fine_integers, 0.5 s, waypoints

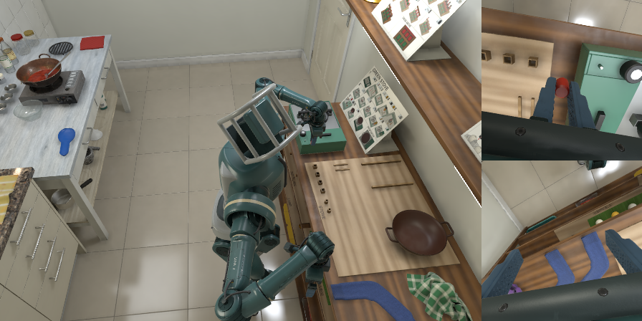R 271 -366 297, 0 0 -100, 0 100 0, 110. L 280 402 144, 0 -1 -100, -18 98 -1, 17. Base. Camera 139 -852 1390, -12 65 -75, 99 16 -1
27069,-36555,29673,0,-31410,-7,11000,28028,40249,14446,-2861,31243,-116,1709,0,0,0

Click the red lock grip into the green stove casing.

27074,-36566,29690,-4,-31411,-1,11000,24664,45452,12506,-4164,31134,29,826,-2,15,1
